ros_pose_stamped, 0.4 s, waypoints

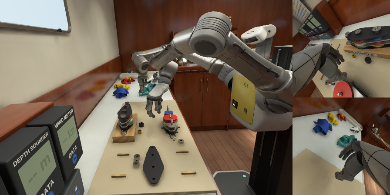R 656 -354 935, 0 -1 -100, 1 -100 1, 52, tips 13 17 134, 26 85 136, 7 85 135, -11 43 71. L 576 59 932, -1 0 -100, -64 -77 0, 36, tips 14 -24 134, 26 -76 136, 7 -76 135, -11 -44 71. Base. Camera 593 818 1269, 3 -95 -32, -100 -1 -6
right_pose: {position: {x: 0.6557, y: -0.3544, z: 0.9346}, orientation: {x: 1.000, y: 0.003, z: 0.001, w: 0.003}}
right_gripper: {position: 0.0517}
right_thumb: {thumb_x: 0.0131, thumb_y: 0.0171, thumb_z: 0.1339}
right_index: {index_x: 0.0260, index_y: 0.0850, index_z: 0.1356}
right_middle: {middle_x: 0.0072, middle_y: 0.0850, middle_z: 0.1353}
right_ring: {ring_x: -0.0106, ring_y: 0.0434, ring_z: 0.0711}
left_pose: {position: {x: 0.5763, y: 0.0588, z: 0.9317}, orientation: {x: -0.940, y: 0.342, z: 0.005, w: 0.001}}
left_gripper: {position: 0.0357}
left_thumb: {thumb_x: 0.0142, thumb_y: -0.0240, thumb_z: 0.1339}
left_index: {index_x: 0.0256, index_y: -0.0759, index_z: 0.1356}
left_middle: {middle_x: 0.0071, middle_y: -0.0758, middle_z: 0.1353}
left_ring: {ring_x: -0.0108, ring_y: -0.0436, ring_z: 0.0711}
base: {forward: 0.0000, left: 0.0000, turn_left: 0.000}

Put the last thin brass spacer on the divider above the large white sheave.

right_pose: {position: {x: 0.6555, y: -0.3548, z: 0.9348}, orientation: {x: 1.000, y: 0.003, z: 0.001, w: 0.002}}
right_gripper: {position: 0.0521}
right_thumb: {thumb_x: 0.0130, thumb_y: 0.0172, thumb_z: 0.1339}
right_middle: {middle_x: 0.0071, middle_y: 0.0854, middle_z: 0.1353}
right_ring: {ring_x: -0.0106, ring_y: 0.0438, ring_z: 0.0713}
left_pose: {position: {x: 0.6170, y: 0.0690, z: 0.9163}, orientation: {x: -0.992, y: 0.130, z: 0.001, w: 0.002}}
left_gripper: {position: 0.0344}
left_thumb: {thumb_x: 0.0143, thumb_y: -0.0253, thumb_z: 0.1339}
left_index: {index_x: 0.0256, index_y: -0.0757, index_z: 0.1350}
left_middle: {middle_x: 0.0066, middle_y: -0.0759, middle_z: 0.1353}
left_ring: {ring_x: -0.0108, ring_y: -0.0436, ring_z: 0.0720}
base: {forward: -0.0001, left: -0.0001, turn_left: 0.000}
